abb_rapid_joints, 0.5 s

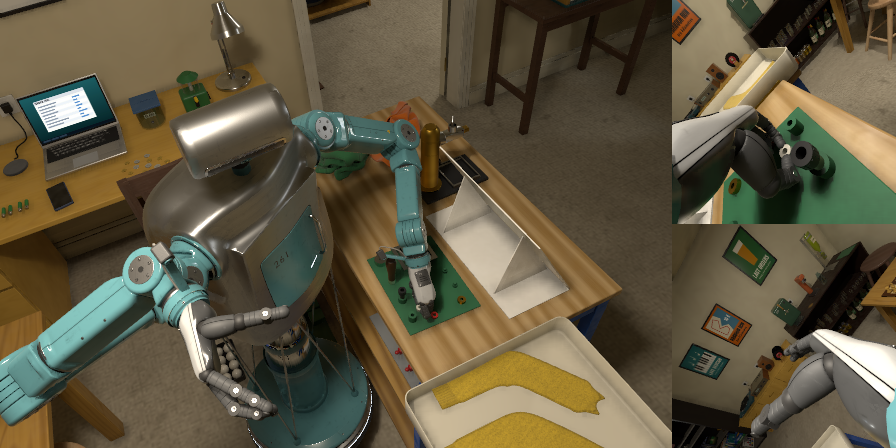R joints 31 103 25 137 -114 77 -12, 408 -357 641, 93 37 0, 35 -89 -29, 96, tips 15 -12 123, 21 106 124, 4 106 125. L joints 37 55 -73 116 30 -42 29, 373 167 7, -1 0 -100, -74 67 0, 5, tips 18 -32 106, 18 -60 108, 6 -44 65. Torso joints 369. Base. Camera 695 -556 1223, -42 54 -73, 85 51 -11
T_ROB_R: MoveAbsJ [31.1,103.1,24.8,137.0,-114.0,76.7,-12.0], vmax, fine, tool0;
T_ROB_R: g_MoveTo 96.0;
T_ROB_R: Set_thumb [15.0,-11.9,123.1];
T_ROB_R: Set_index [21.2,105.6,124.3];
T_ROB_R: Set_middle [4.0,106.2,125.3];
T_ROB_L: MoveAbsJ [37.2,54.9,-73.3,116.0,30.3,-42.1,28.7], vmax, fine, tool0;
T_ROB_L: g_MoveTo 5.1;
T_ROB_L: Set_thumb [17.9,-31.9,106.3];
T_ROB_L: Set_index [18.1,-60.4,108.2];
T_ROB_L: Set_middle [6.2,-43.5,65.2];
Set_torso [369.4];
Set_base [0.0,0.0,0.0];

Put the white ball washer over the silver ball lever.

T_ROB_L: MoveAbsJ [38.9,56.3,-72.4,119.3,32.5,-44.7,28.7], vmax, fine, tool0;
T_ROB_L: g_MoveTo 0.0;
T_ROB_L: Set_thumb [18.3,-34.6,105.0];
T_ROB_L: Set_index [19.0,-55.3,106.0];
T_ROB_L: Set_middle [6.2,-44.0,63.4];
Set_base [-0.1,-0.1,0.0];
